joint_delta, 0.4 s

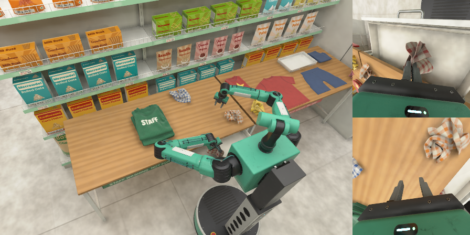R joints 80 33 -83 86 78 -87 -73, 675 -171 965, 9 0 -100, -82 -57 -7, 43. L joints 71 36 -105 126 58 -49 94, 374 4 854, 0 -50 -86, 5 86 -50, 4. Torso joints 669. Base. Camera -303 758 2359, 56 -30 -77, -43 -90 4

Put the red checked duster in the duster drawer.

L467552490492491550472497 B500500500
